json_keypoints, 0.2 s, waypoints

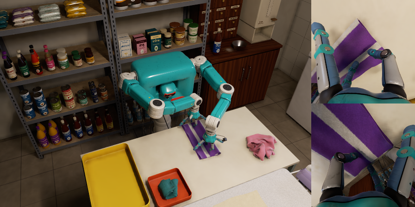R 315 102 24, 0 0 -100, -100 7 0, 34, tips 0 -23 123, 96 0 108, 0 24 123, -96 0 109. L 557 82 47, 0 1 -100, 100 -7 0, 33, tips 0 23 124, 95 0 110, 0 -24 123, -96 0 108. Base. Camera 1437 -592 1307, -72 27 -64, 37 93 -2
{"right": {"points": [314.7, 102.0, 144.0, 341.8, 99.8, 24.1, 288.0, 103.4, 24.0], "thumb": [0.0, -23.4, 123.0], "index": [96.0, 0.0, 108.4], "middle": [0.0, 23.8, 122.8], "ring": [-95.7, 0.0, 108.6]}, "left": {"points": [556.8, 81.7, 166.7, 583.8, 80.7, 46.8, 530.5, 84.2, 46.7], "thumb": [0.0, 23.3, 123.5], "index": [94.6, 0.0, 110.1], "middle": [0.0, -23.6, 122.9], "ring": [-96.2, 0.0, 108.2]}, "base": [0.0, 0.0, 0.000]}

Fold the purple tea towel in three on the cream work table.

{"right": {"points": [315.8, 101.5, 137.8, 342.7, 99.4, 17.9, 289.2, 102.9, 17.8], "thumb": [0.0, -23.5, 123.0], "index": [95.8, 0.0, 108.4], "middle": [0.0, 24.0, 122.8], "ring": [-95.2, 0.0, 108.9]}, "left": {"points": [556.8, 81.8, 166.7, 583.9, 80.7, 46.7, 530.5, 84.2, 46.6], "thumb": [0.0, 23.4, 123.5], "index": [96.6, 0.0, 108.6], "middle": [0.0, -24.0, 123.3], "ring": [-95.7, 0.0, 108.9]}, "base": [-0.1, 0.0, 0.000]}
